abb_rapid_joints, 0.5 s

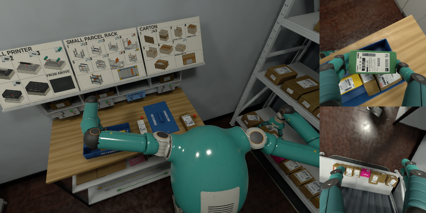R joints -42 64 66 130 -91 93 158, 199 -519 71, 0 0 -100, 87 50 0, 126, tips 0 -75 146, 12 74 147, -12 74 147. L joints 89 121 -77 91 -83 103 63, 276 651 160, -42 18 -89, 33 94 4, 95, tips 0 57 145, 12 -55 147, -12 -55 147. Torso joints 387. Base. Camera -365 265 1084, 67 -5 -74, -11 -99 -3
T_ROB_R: MoveAbsJ [-42.1,63.8,66.2,129.9,-90.8,93.0,157.7], vmax, fine, tool0;
T_ROB_R: g_MoveTo 126.1;
T_ROB_R: Set_thumb [0.0,-74.9,145.6];
T_ROB_R: Set_index [11.5,73.7,146.7];
T_ROB_R: Set_middle [-11.5,73.7,146.7];
T_ROB_L: MoveAbsJ [89.3,120.6,-77.2,91.2,-82.6,102.8,63.4], vmax, fine, tool0;
T_ROB_L: g_MoveTo 94.9;
T_ROB_L: Set_thumb [0.0,56.7,145.4];
T_ROB_L: Set_index [11.5,-55.3,146.8];
T_ROB_L: Set_middle [-11.5,-55.2,146.7];
Set_torso [386.6];
Set_base [0.0,0.0,0.0];

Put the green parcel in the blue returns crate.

T_ROB_R: Set_index [11.5,73.6,146.8];
T_ROB_R: Set_middle [-11.5,73.6,146.8];
T_ROB_L: MoveAbsJ [86.4,120.9,-79.9,81.0,-76.9,103.1,69.7], vmax, fine, tool0;
T_ROB_L: g_MoveTo 80.1;
T_ROB_L: Set_thumb [0.0,26.3,143.9];
T_ROB_L: Set_index [11.5,-29.6,145.9];
T_ROB_L: Set_middle [-11.5,-29.4,145.8];
